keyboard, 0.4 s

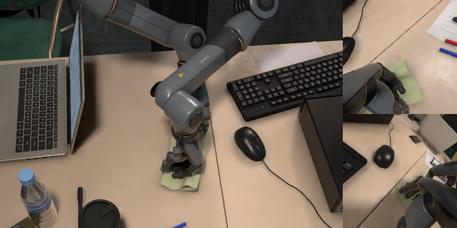R 68 1180 875, -8 99 8, 23 10 -97, 96, tips 17 -13 122, 29 106 123, 6 107 125, -18 107 121. L 0 1177 681, -60 80 -6, -80 -60 2, 18, tips 17 -29 123, 25 -64 124, 6 -62 123, -14 -64 121. Camera 1202, 0 81 59, 100 0 0

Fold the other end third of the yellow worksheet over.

R> r5 x1 L> z5 middle 0 -4 1 ring 0 -2 1
